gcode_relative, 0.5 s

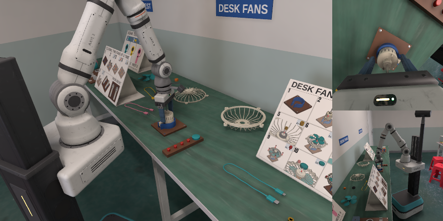R 404 -172 62, 0 0 -100, -100 -5 0, 74. Base. Camera -437 -687 603, 75 46 -46, 47 -87 -11

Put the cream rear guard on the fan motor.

G91 G1 X8.7 Y-22.7 Z42.3 A0.0 B0.0 C-2.1 S68.7
